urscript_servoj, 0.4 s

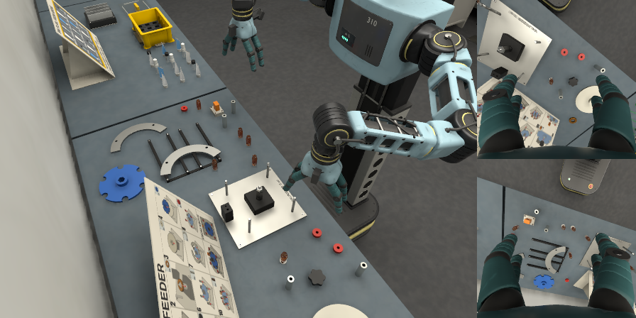R joints 101 50 -82 110 -78 102 136, 434 -178 1157, 0 0 -100, -27 96 0, 112, tips 19 -66 131, 19 66 131, -19 66 131, -19 -66 131. L joints 77 53 -63 84 80 -106 -31, 528 331 1093, -1 0 -100, -52 86 0, 112, tips 19 66 131, 19 -66 131, -19 -66 131, -19 66 131. Torso joints 779. Base. Camera 905 646 1753, -31 -57 -76, -87 49 -2
servoj([1.7541, 0.8642, -1.4366, 1.9131, -1.3684, 1.7820, 2.3758]) # right
rq_move(0) # right
set_thumb([0.019, -0.066, 0.131]) # right
set_index([0.019, 0.066, 0.131]) # right
set_middle([-0.019, 0.066, 0.131]) # right
set_ring([-0.019, -0.066, 0.131]) # right
servoj([1.3384, 0.9320, -1.0920, 1.4660, 1.3983, -1.8462, -0.5494]) # left
rq_move(0) # left
set_thumb([0.019, 0.066, 0.131]) # left
set_index([0.019, -0.066, 0.131]) # left
set_middle([-0.019, -0.066, 0.131]) # left
set_ring([-0.019, 0.066, 0.131]) # left
set_torso([0.779])
set_base([0.000, 0.000, 0.0000])

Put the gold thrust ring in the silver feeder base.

servoj([1.7480, 0.9290, -1.4270, 1.9897, -1.3588, 1.7827, 2.3538]) # right
servoj([1.3476, 0.8981, -1.1079, 1.4144, 1.3806, -1.8330, -0.9020]) # left
